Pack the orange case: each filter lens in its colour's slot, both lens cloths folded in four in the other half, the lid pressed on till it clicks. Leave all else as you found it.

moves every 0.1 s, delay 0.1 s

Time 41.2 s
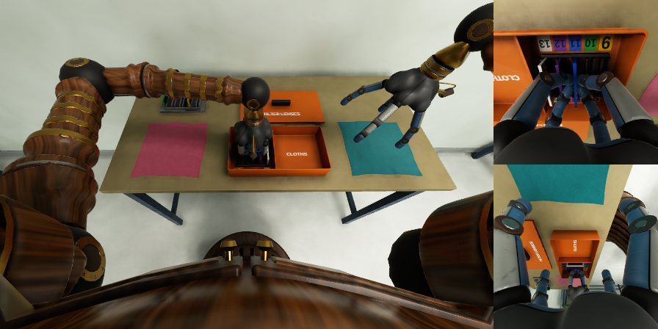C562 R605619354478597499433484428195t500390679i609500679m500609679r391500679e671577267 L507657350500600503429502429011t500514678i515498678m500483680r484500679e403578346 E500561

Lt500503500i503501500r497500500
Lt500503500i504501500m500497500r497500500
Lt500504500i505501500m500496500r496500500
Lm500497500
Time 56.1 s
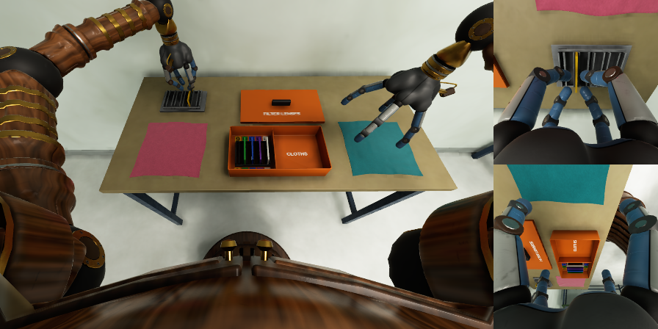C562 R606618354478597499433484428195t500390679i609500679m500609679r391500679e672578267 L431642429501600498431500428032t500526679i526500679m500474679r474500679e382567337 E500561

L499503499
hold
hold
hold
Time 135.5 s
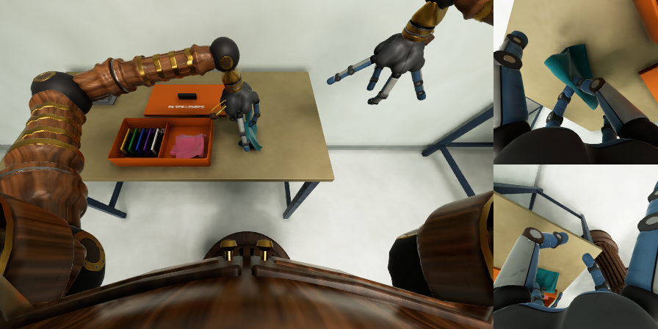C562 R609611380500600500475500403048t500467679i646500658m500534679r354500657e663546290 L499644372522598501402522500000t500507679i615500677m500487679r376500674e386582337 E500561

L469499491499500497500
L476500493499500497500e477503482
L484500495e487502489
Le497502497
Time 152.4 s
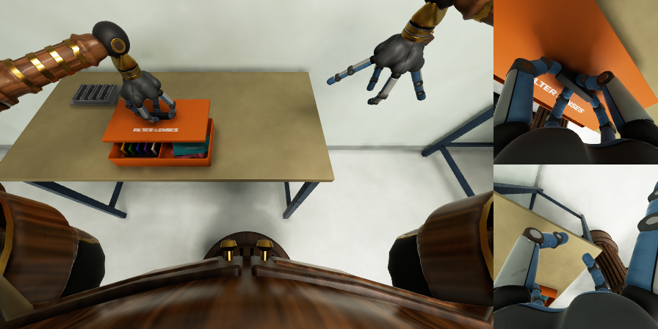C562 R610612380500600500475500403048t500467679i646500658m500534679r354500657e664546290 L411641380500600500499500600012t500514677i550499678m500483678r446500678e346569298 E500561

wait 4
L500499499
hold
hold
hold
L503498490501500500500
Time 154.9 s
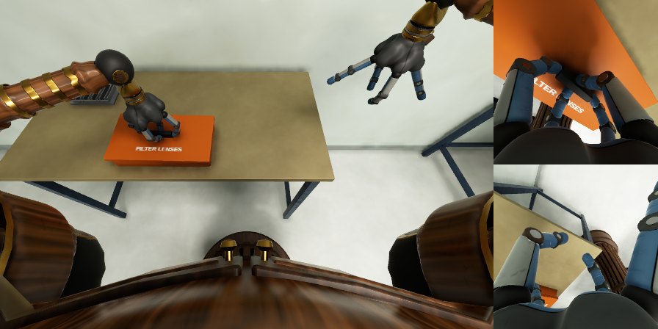C562 R610611380500600500475500403048t500467679i646500658m500534679r354500657e664546290 L416645362498600506500494600012t500514677i549500678m500483678r446500678e340572288 E500561

L495501505500500499500
L496503503499500498500
L497504501498500498500
L498503501498500499500
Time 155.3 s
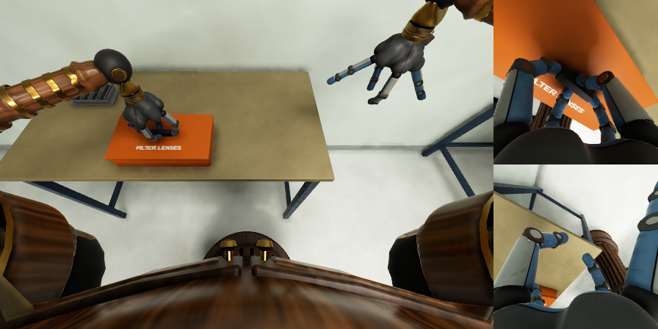C562 R610611380500600500475500403048t500467679i646500658m500534679r354500657e663546290 L415647364500600504500496600012t500514677i549499678m500483678r446500678e340573288 E500561

L498502501497500500500
L499502500
L500502498499500501500
L500503497
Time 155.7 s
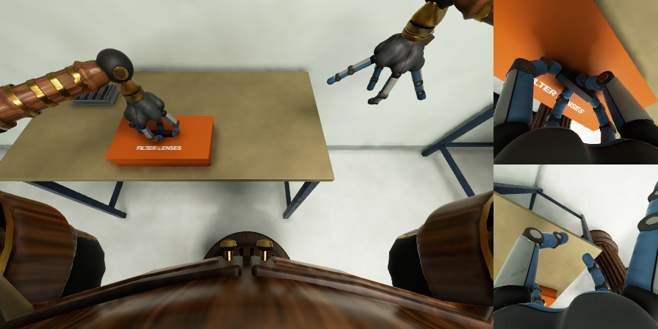C562 R610611380500600500475500403048t500467679i646500658m500534679r354500657e663546290 L415649364500600500500500600012t500514678i549499678m500483678r446500678e341574289 E500561

L501505497
L501507497i472499489m499525484r529500490
L501510497
L500511497
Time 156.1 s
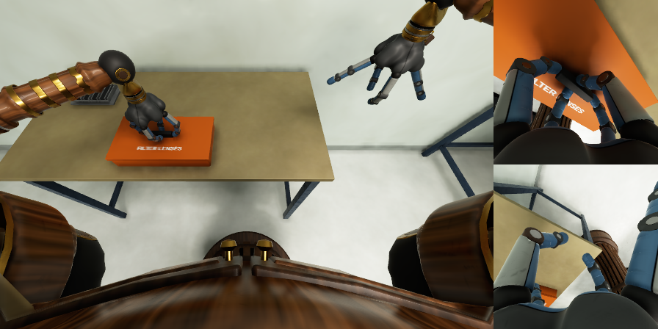C562 R610611380500600500475500403048t500467679i646500658m500534679r354500657e663546291 L415649364500600501500499600012t500514678i549500677m500483678r446500678e341575290 E500561

L500512497t500482489i473500491m500527482r528500491
hold
hold
L500507497t500474482i461500483m499538472r540500484
L500504497t500478486i467500487m500532478r535500488
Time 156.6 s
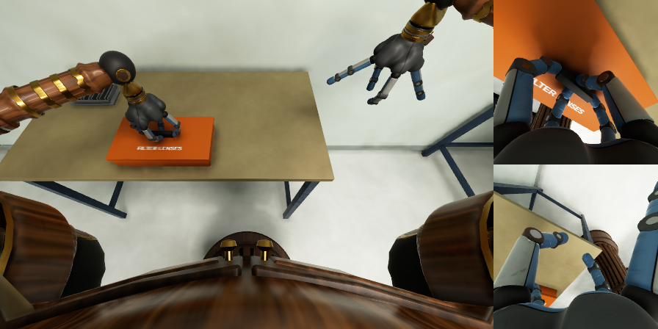C562 R609612381500600500475500403048t500467679i646500658m500534679r354500657e663546291 L415649365500600501500499600011t500514677i549500677m500484678r447500677e341575290 E500561

L500503497t500492496i488500497m500512494r512500497
L500503497499500500500t500501500i501500500m500499500r499500500
Lt500502500i501500500m500499500r499500500
Lt500502500i502500500m500498500r499500500
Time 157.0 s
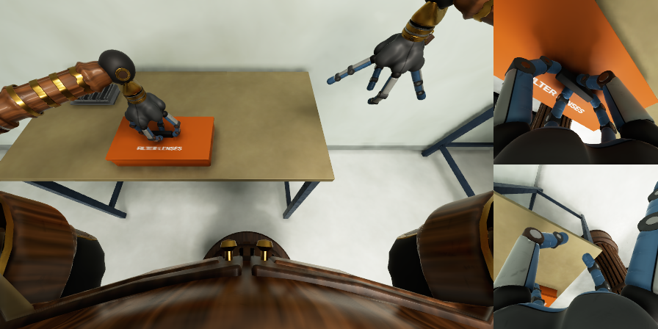C562 R610611380500600500475500403048t500467679i646500658m500534679r354500657e663546291 L415649364500600500500500600015t500517678i551500677m500482678r445501678e342575290 E500561

Lt500502499i502500500m500498499r498500500
Lt500507500i505500500m500492500r494500500
Lt500522500i513500501m500477500r486499501
Lt500536500i522499501m500471501r477499501
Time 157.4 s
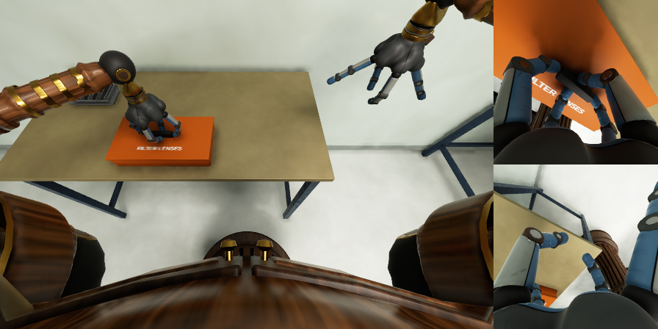C562 R610611380500600500475500403048t500467679i646500658m500534679r354500657e663546291 L415649364500600500500500600030t500524677i555500677m500475677r442501677e342575290 E500561

Lt500535499i530499501m500471502r470499501
Lt500529499i532499499m500478501r467499499
Lt500509501i527500498r472499498
Lt500500502i518500498r481500498
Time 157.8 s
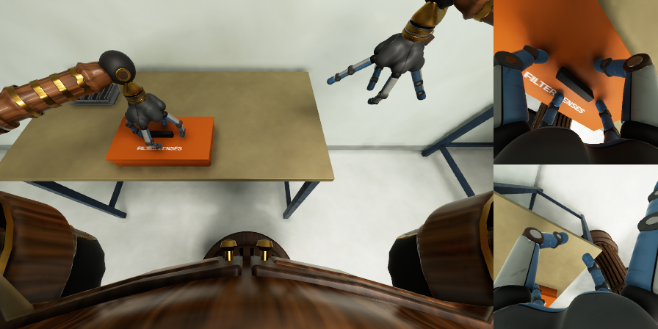C562 R610611380500600500475500403048t500467679i646500658m500534679r354500657e663546291 L415649364500600500500500600094t500561677i584499678m500448678r412500678e341575290 E500561

Lt500495502i503500500m499494501r501500500
Lt500500501i495500502r506501502
Lt500497500i486500502m500497501r514500502
Li484500502r516500502
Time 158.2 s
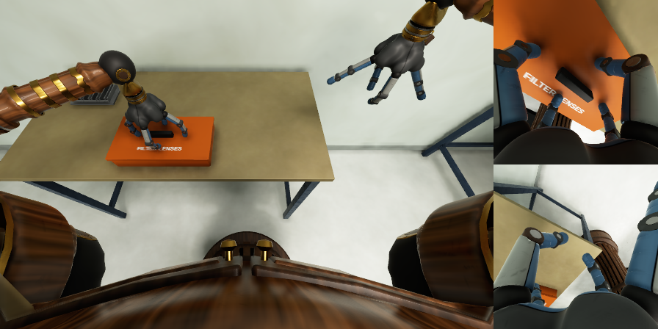C562 R610611380500600500475500403048t500467679i646500658m500534679r354500657e663546291 L415649364500600501500499600096t500561679i591500678m500446678r407500678e341575290 E500561

Li486500501
Li488500500r513500500
Li488500500r512500500
L500503498i488500500r512500500
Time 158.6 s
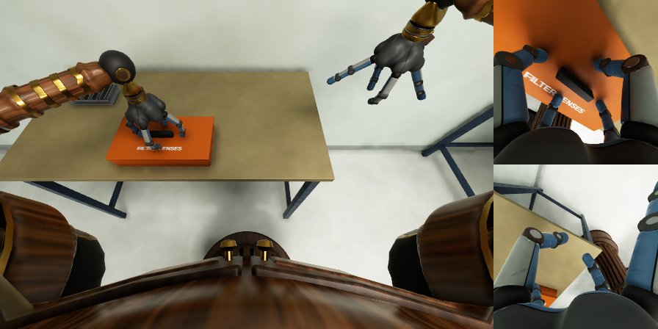C562 R610611380500600500475500403048t500467679i646500658m500534679r354500657e663546291 L415649364500600500500500600094t500558679i576500679m500445678r421500678e341575290 E500561

Li488500500r513500500
Li488500500r513500500
Li488500500r512500500
Li488500500r512500500
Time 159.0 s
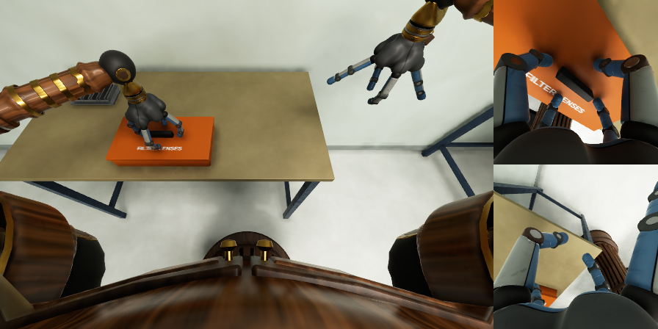C562 R610611380500600500475500403048t500467679i646500658m500534679r354500657e663546291 L415649364500600500500500600094t500558679i568500679m500445678r429500678e342575290 E500561

Li495500500r512500500
Li495500500
Li495500500r505500500
Lr505500500
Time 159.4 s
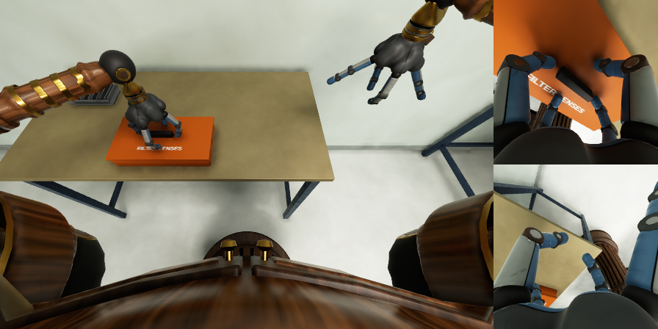C562 R610611380500600500475500403048t500467679i646500658m500534679r354500657e663546291 L415649364500600500500500600094t500558679i562500679m501444679r438500679e341575290 E500561

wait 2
Li495500500
Lt500497500i496500500m500503500
Lt500485496i478500495m499521494r522500495
Lt500475492i464500489m500534488r536500489
Lt500504501i499500501m500494501r501500501
L499499499i507500503r495500503
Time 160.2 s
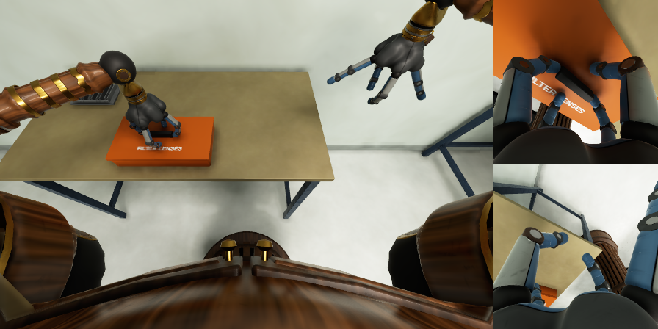C562 R610611380500600500475500403048t500467679i646500658m500534679r354500657e663546291 L416650364500600500500500600053t500540674i551500677m500467672r447500677e342575290 E500561

L499490499i508500503r494500503
L499480498i507501502e499486501
L499469498i502500500r499500500
L498464498i499500499r501500499
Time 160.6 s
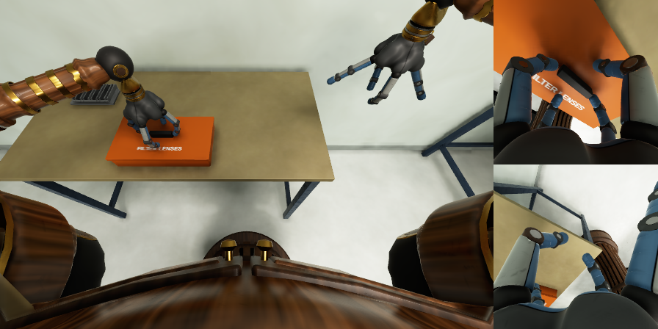C562 R610612380500600500475500403048t500467679i646500658m500534679r354500657e664546290 L415646364500600500500500600094t500557679i558500680m500444679r442500680e341573290 E500561

L493462497500496500500
L485461495500492500500e495479491
L477461493500488499500e493478483
L472461491499486499500e493478481
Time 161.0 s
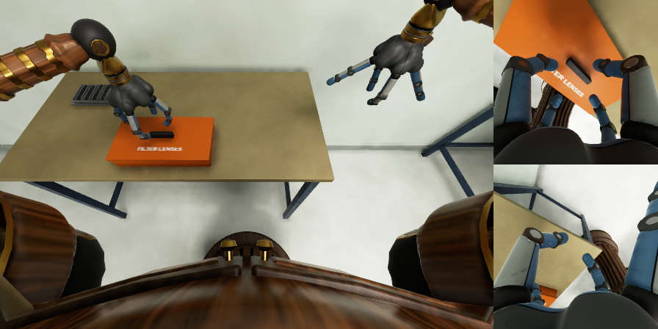C562 R610612380500600500475500403048t500467679i646500658m500534679r354500657e664547290 L412629363500600501494499600095t500557679i557500679m500443679r443500679e339564287 E500561

L471462491499485500500e493479480
L473464492500486500500e495480482
L478472493500489500500
L485480495499492500500
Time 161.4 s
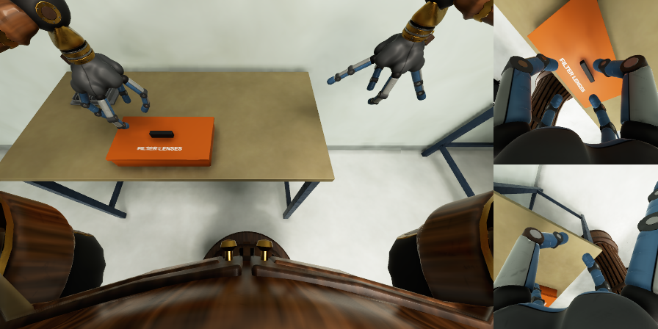C562 R610611380500600500475500403048t500467679i646500658m500534679r354500657e664546291 L399611359500600501470499595095t500557679i557500679m500443679r443500679e336553275 E500561

L492490497
L498497498500499501500
hold
L500499499500500500500
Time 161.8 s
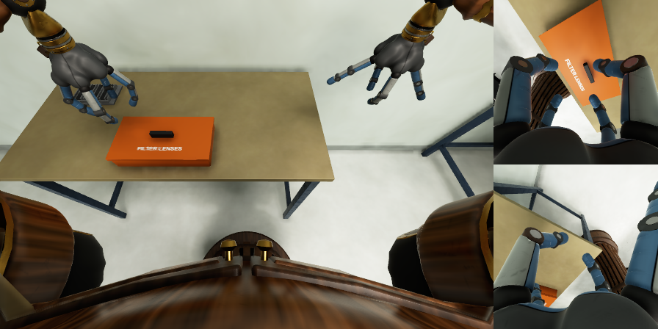C562 R610612380500600500475500403048t500467679i646500658m500534679r354500657e664546291 L396607358500600500465500594095t500557679i557500679m500443679r443500679e336551273 E500561

hold
hold
hold
hold
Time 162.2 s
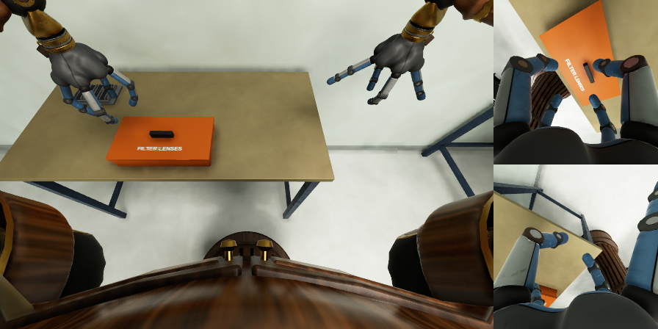C562 R610612380500600500475500403048t500467679i646500658m500534679r354500657e664546291 L396607358500600500465500594095t500557679i557500679m500443679r443500679e336551273 E500561

hold
hold
hold
hold
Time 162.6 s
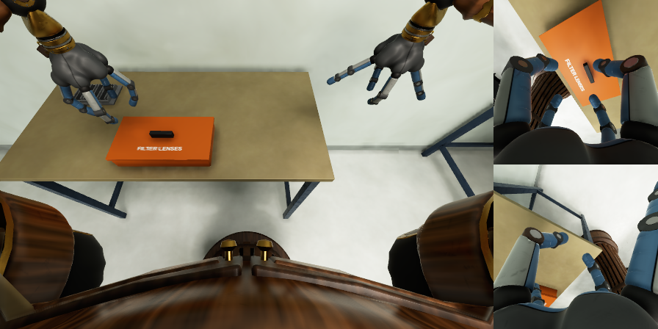C562 R610612380500600500475500403048t500467679i646500658m500534679r354500657e664546291 L396607358500600500465500594095t500557679i557500679m500443679r443500679e335551273 E500561

hold
hold
hold
hold
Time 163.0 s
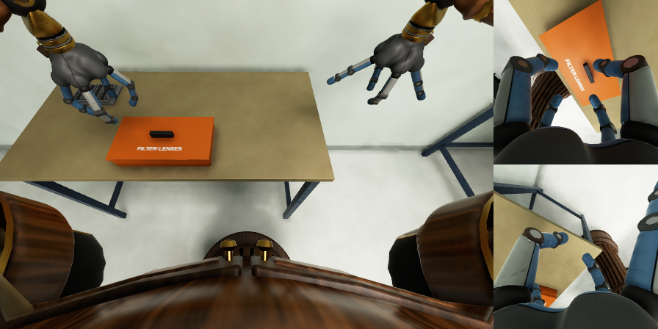C562 R610612380500600500475500403048t500467679i646500658m500534679r354500657e664546291 L396607358500600500465500594095t500557679i557500679m500443679r443500679e335551273 E500561

done
